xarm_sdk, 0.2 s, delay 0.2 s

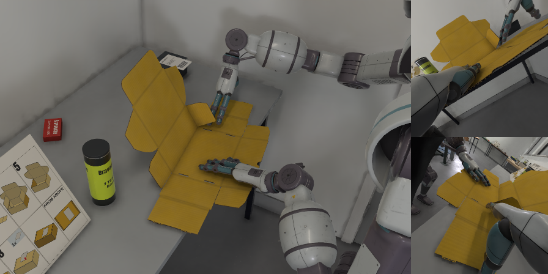R 699 -323 814, 0 -9 -100, -6 99 -9, 119, tips -2 -32 139, 37 177 120, 6 189 127. L 514 -6 743, 36 -1 -93, -93 -2 -36, 34, tips 71 -129 92, 38 -177 119, 6 -190 125. Base. Camera 172 929 1810, 33 -68 -65, -88 -47 4
right.set_servo_cartesian([699.5, -322.9, 813.7, -175.0, -0.1, -176.4])
right.set_gripper_position(850)
right.move_thumb(-1.9, -32.4, 139.1)
right.move_index(37.4, 177.3, 119.8)
right.move_middle(5.6, 188.5, 127.4)
left.set_servo_cartesian([513.8, -6.3, 743.4, -158.7, -0.9, -88.9])
left.set_gripper_position(246)
left.move_thumb(70.6, -128.5, 91.6)
left.move_index(37.6, -177.1, 119.5)
left.move_middle(6.4, -189.5, 125.5)
base.move(0.0, 0.0, 0.0)

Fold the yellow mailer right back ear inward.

right.set_servo_cartesian([674.6, -305.2, 813.9, -175.8, -0.1, -180.6])
right.move_thumb(-1.7, -34.8, 137.5)
right.move_index(37.7, 176.8, 120.0)
right.move_middle(6.7, 189.4, 126.1)
left.set_servo_cartesian([513.2, -4.7, 730.6, -163.5, -1.2, -88.4])
left.set_gripper_position(140)
left.move_thumb(71.2, -128.0, 91.6)
left.move_index(37.6, -176.4, 120.5)
left.move_middle(5.2, -170.7, 143.3)
base.move(0.1, 0.0, 0.0)
